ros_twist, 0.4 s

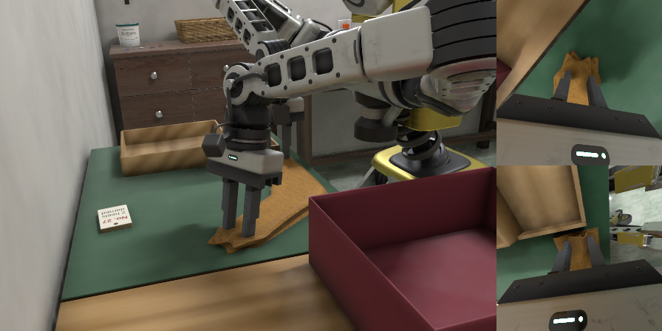R 246 -52 19, 0 0 -100, -100 6 0, 30. L 421 220 22, 18 9 -98, 47 -88 0, 30. Base. Camera 586 796 350, -29 -89 -36, -94 33 -5

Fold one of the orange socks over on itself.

right_twist: {linear: {x: 0.006, y: -0.012, z: 0.090}, angular: {x: 0.00, y: 0.00, z: 0.00}}
right_gripper: {position: 0.030}
left_twist: {linear: {x: 0.000, y: -0.001, z: 0.055}, angular: {x: 0.02, y: 0.06, z: -0.46}}
left_gripper: {position: 0.030}
cmd_vel: {linear: {x: 0.000, y: 0.000}, angular: {z: 0.000}}
